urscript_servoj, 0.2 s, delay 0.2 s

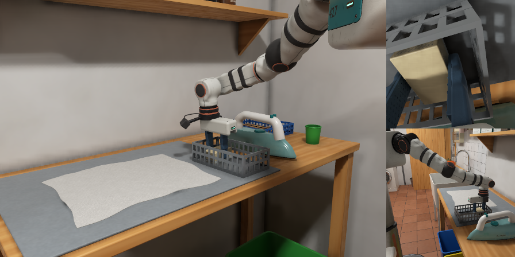R joints 12 56 38 -127 73 -87, 314 -544 30, -6 -6 -100, 71 -71 0, 53. Torso joints 922. Camera 293 469 317, 8 -98 -20, -100 -8 -1
servoj([0.2071, 0.9812, 0.6663, -2.2150, 1.2690, -1.5120])
rq_move(115)
set_torso([0.922])

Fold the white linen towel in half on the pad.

servoj([0.1074, 1.1093, 0.8443, -2.0868, 1.3681, -1.4212])
rq_move(83)
